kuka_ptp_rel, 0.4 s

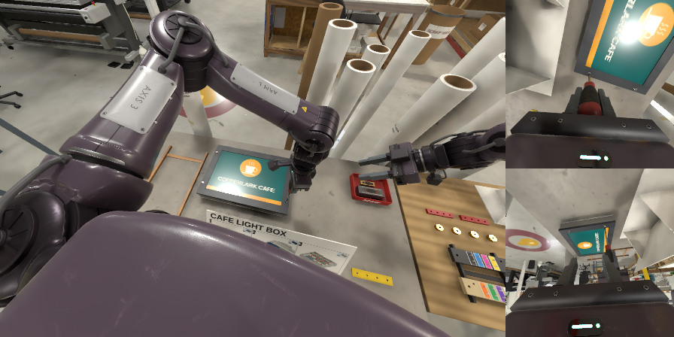R joints 86 58 -90 88 -64 38 32, 517 -186 1175, -6 71 -71, -100 -8 1, 47. L joints 103 10 -116 100 -65 9 112, 425 -1 1090, 0 0 -100, 92 39 0, 29. Torso joints 929. Base. Head 23 57. Camera 122 25 1626, 49 21 -84, 39 -92 0

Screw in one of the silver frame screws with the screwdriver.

R: PTP_REL {A1 0.15, A2 -0.05, A3 0.04, A4 -0.02, A5 -0.14, A6 0.05, A7 0.07}
L: PTP_REL {A1 5.81, A2 -2.89, A3 -6.53, A4 1.25, A5 7.64, A6 4.23, A7 -41.23}
L: GRIP(0.5)
SET_torso({t1 -1.4})
